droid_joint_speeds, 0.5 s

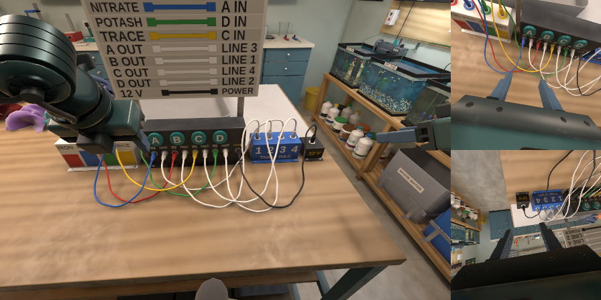R joints 120 101 -103 129 -97 56 16, 435 -375 1069, 76 20 -62, -26 97 0, 55. L joints 116 50 -95 128 -96 86 -102, 429 167 1065, 49 0 -87, 0 -100 0, 55. Torso joints 361. Base. Camera 115 -5 1300, 78 -4 -62, -6 -100 0

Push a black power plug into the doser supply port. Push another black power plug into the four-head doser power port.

done
